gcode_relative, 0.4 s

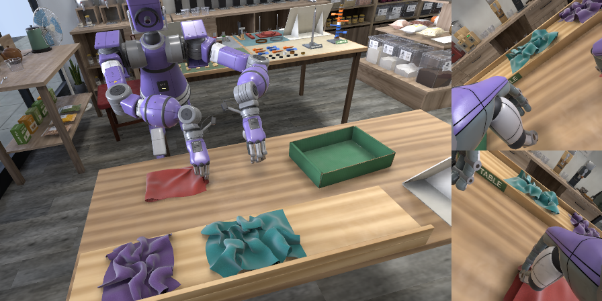R 641 104 27, 0 0 -100, 100 0 0, 0, tips 16 40 122, 17 55 124, 7 45 63, -10 44 55. L 647 278 80, 1 0 -100, -100 0 -1, 35, tips 15 -22 124, 21 -72 125, 4 -73 125, -12 -73 122. Base. Camera 1413 52 658, -81 14 -57, 22 97 -7

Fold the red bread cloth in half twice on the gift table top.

T1 G91 G1 X0.5 Y-2.5 Z8.3
T1 M100 (index) 0.2 -1.2 -0.8
T2 G91 G1 X0.0 Y0.0 Z0.0 A0.0 B0.0 C0.0 S35.5
